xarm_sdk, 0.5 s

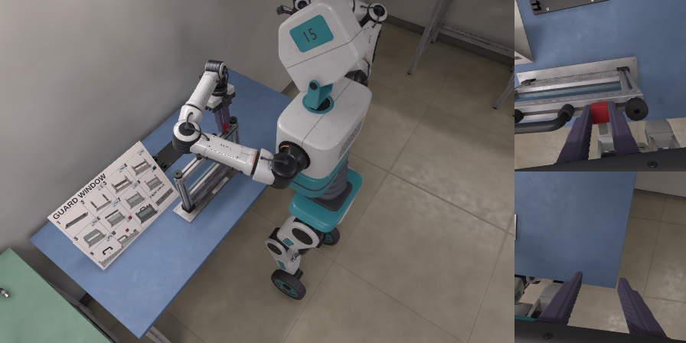R 360 -360 1104, 0 0 -100, 0 -100 0, 58. L 415 87 1026, -12 10 -99, -1 -99 -10, 25. Base. Camera -267 805 2116, 34 -46 -82, -82 -58 -1
right.set_servo_cartesian([360.5, -360.4, 1103.6, 179.9, -0.1, -0.2])
right.set_gripper_position(383)
left.set_servo_cartesian([414.7, 86.7, 1025.6, -174.2, 6.7, 0.0])
left.set_gripper_position(167)
base.move(0.0, 0.0, 0.0)

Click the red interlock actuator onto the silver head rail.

right.set_servo_cartesian([360.8, -360.2, 1103.4, 179.9, -0.1, -0.2])
left.set_servo_cartesian([411.5, 91.0, 1022.7, -174.2, 6.7, 0.0])
left.set_gripper_position(3)
